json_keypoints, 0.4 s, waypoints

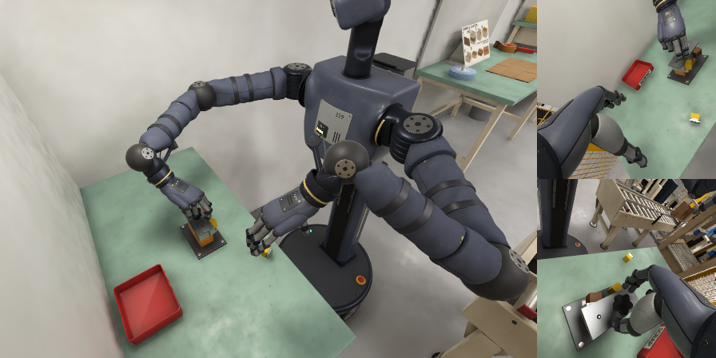R 562 -92 123, 0 0 -100, -59 81 0, 55, tips 15 12 124, 24 82 126, 6 82 126, -10 40 65, -22 40 58. L 473 202 262, 0 0 -100, -91 42 0, 96, tips 15 12 123, 21 -106 124, 4 -106 125, -13 -107 122, -28 -104 102. Base. Camera 688 466 737, -43 -60 -68, -81 59 -1
{"right": {"points": [561.9, -91.8, 243.2, 584.0, -122.0, 123.2, 539.7, -61.7, 123.2], "thumb": [15.1, 11.9, 124.5], "index": [23.6, 81.5, 125.7], "middle": [6.2, 82.1, 125.6], "ring": [-10.0, 40.1, 65.4], "little": [-21.8, 39.6, 58.5]}, "left": {"points": [473.2, 202.0, 382.0, 420.8, 225.9, 261.8, 526.1, 177.3, 262.2], "thumb": [15.1, 12.0, 123.1], "index": [21.1, -105.7, 124.2], "middle": [4.0, -106.2, 125.3], "ring": [-12.5, -106.9, 121.5], "little": [-28.1, -104.4, 102.2]}, "base": [0.0, 0.0, 0.000]}

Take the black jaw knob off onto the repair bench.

{"right": {"points": [562.7, -92.6, 240.2, 574.6, -128.3, 120.3, 550.7, -57.2, 120.2], "thumb": [15.0, 12.0, 124.5], "index": [23.5, 81.5, 125.8], "middle": [5.6, 82.5, 124.8], "ring": [-10.0, 40.2, 65.9], "little": [-20.8, 38.6, 59.3]}, "left": {"points": [473.2, 201.9, 382.0, 420.8, 225.7, 261.8, 526.1, 177.1, 262.2]}}
